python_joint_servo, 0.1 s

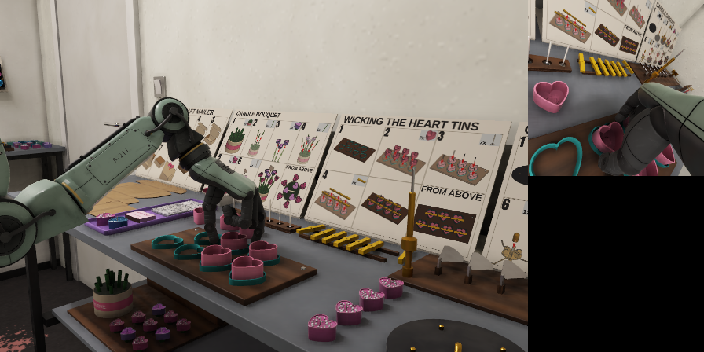R joints -2 2 119 -29 -96 43, 537 -72 44, 0 0 -100, 63 -78 0, 42, tips 19 14 149, 19 98 150, 8 53 89, -13 48 80. Torso joints 670. Base. Camera -26 -736 329, 68 71 -19, 72 -70 0
arm.servo_j([-0.032, 0.038, 2.076, -0.504, -1.673, 0.756])
arm.gripper.move(0.042)
arm.move_thumb(0.019, 0.014, 0.149)
arm.move_index(0.019, 0.098, 0.150)
arm.move_middle(0.008, 0.053, 0.089)
arm.move_ring(-0.013, 0.048, 0.080)
torso.move(0.670)
base.move(0.000, 0.000, 0.000)

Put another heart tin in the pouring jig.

arm.servo_j([-0.030, 0.046, 2.086, -0.504, -1.687, 0.746])
